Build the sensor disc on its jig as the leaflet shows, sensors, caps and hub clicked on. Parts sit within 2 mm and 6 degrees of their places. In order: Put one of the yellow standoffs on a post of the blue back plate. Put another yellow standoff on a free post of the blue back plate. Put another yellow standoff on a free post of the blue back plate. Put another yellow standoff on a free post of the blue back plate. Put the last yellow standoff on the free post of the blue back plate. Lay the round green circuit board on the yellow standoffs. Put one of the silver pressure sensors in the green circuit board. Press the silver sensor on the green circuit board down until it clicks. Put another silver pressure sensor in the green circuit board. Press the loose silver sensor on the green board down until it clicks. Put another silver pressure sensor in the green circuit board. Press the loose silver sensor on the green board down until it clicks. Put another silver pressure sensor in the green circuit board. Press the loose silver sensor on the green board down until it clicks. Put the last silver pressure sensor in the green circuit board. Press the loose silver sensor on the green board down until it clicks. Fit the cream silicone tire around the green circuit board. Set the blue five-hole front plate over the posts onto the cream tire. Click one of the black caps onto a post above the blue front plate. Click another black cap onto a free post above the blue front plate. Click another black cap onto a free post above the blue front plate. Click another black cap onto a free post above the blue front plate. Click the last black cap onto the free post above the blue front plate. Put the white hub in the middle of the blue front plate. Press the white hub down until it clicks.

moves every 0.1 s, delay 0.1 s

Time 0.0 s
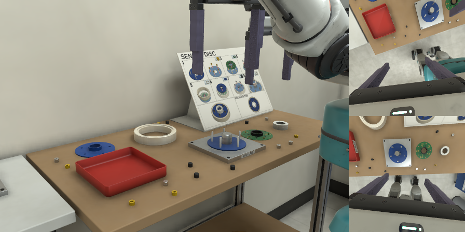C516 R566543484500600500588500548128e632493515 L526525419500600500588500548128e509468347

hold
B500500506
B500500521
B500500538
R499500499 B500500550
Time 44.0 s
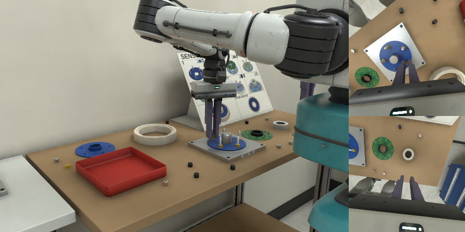C516 R611567526500600500577500563022e686508535 L529590496500600500404500474011e490500436

L500506500
L500503500
hold
hold
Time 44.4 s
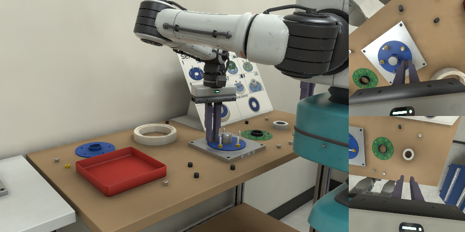C516 R611567526500600500577500563022e686508535 L529592497500600500404500474011e490502436

L500500500500500500510
hold
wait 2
L500499500
L500493500
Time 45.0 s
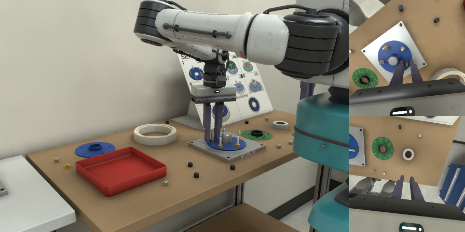C516 R611567526500600500577500563022e686508535 L529593497500600500404500474021e490502436

L500485500
L499476499
L497470499500501500506
L486473495500503500500
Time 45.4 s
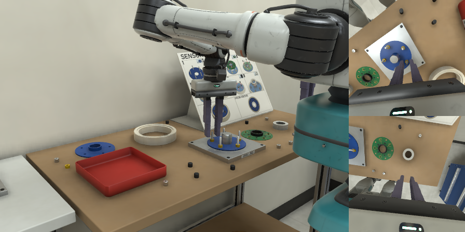C516 R611567526500600500577500563022e686508535 L529586497500600500404500474021e490499435

L474481490500506500500
L462490485499508500500e486494473
L455496483499509500500
L452500482500510500500
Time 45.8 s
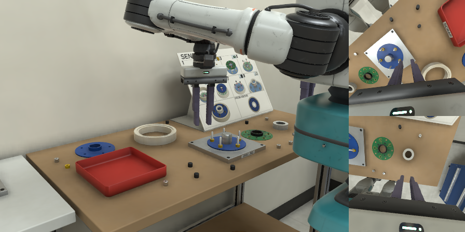C516 R611567526500600500577500563022e686507535 L519578493500600500402500481027e486495427

L451501481500511500500
L451500481499511500500
L452500482499510501500
L452500482500510501500
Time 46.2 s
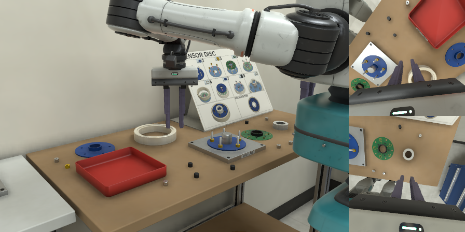C516 R611567526500600500577500563022e686507535 L498577485501600500400501497027e480497413

L452500481500511500500
L451500481500511500500e496502480
L452500482500510501500e498499484
L452500482500510501500e498503488
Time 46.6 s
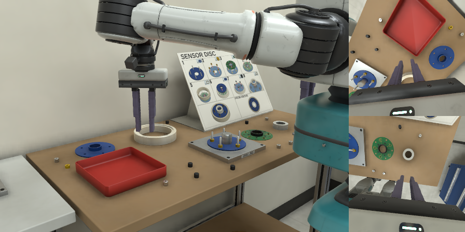C516 R611567526500600500577500563022e686507535 L479577478501600500401501511027e477499402

L452500482500511501500e498506490
L451500481500511501500e499503491
L452499482500511501500
L452499482500510500500
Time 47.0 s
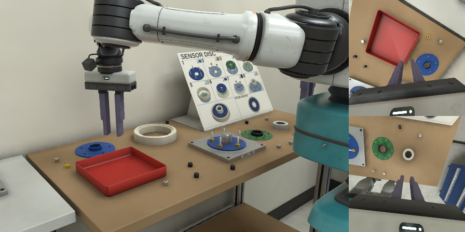C516 R611567526500600500577500563022e686507535 L455578469500600500404500529027e476500397

L452502482500510500500
L455507483499510501500
L462512486499509501500
L475515491500506501500
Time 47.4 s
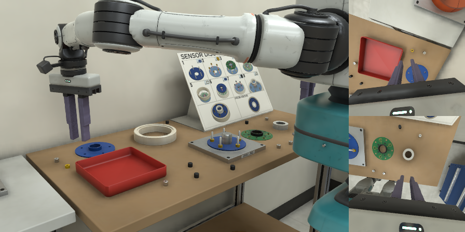C516 R611567526500600500577500563022e686507535 L434578461501600500410501543027e476503399

L488514496
L496508499
hold
hold
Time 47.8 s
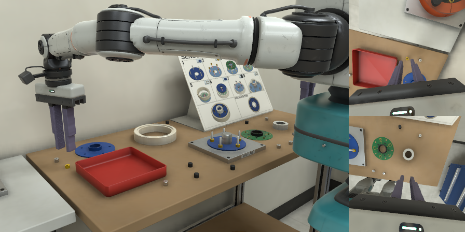C516 R611567526500600500577500563022e686507535 L427584458501600500412501548027e476506402

L500510501
L500519500
L500524500
L499523500
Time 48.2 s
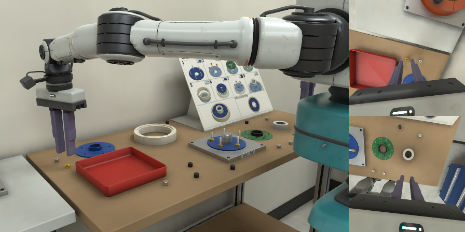C516 R611567526500600500577500563022e686507535 L427588458500600500412500548027e476508403

L500519500
L500513501
hold
L500502500
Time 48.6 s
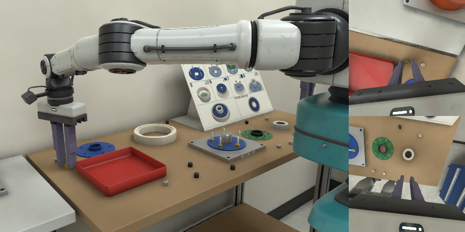C516 R611567526500600500577500563022e686507535 L427596458500600500412500548027e477512404

hold
hold
L500500500500500500473
hold
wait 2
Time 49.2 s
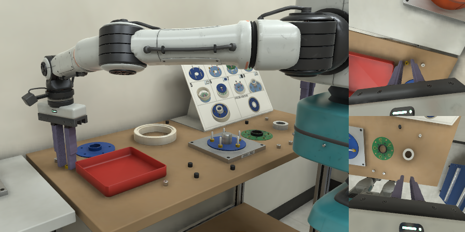C516 R611567526500600500577500563022e686507535 L427597458500600500412500548027e477512404

hold
hold
L500498500
L500493500
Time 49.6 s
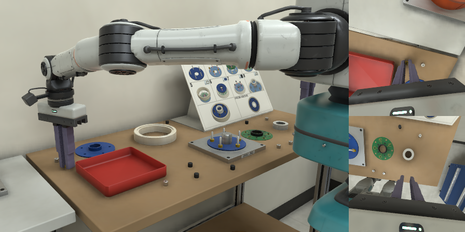C516 R611567526500600500577500563022e686507535 L427597458500600500412500548012e477512404

L500485500
L503474501
L507466503
L519469507
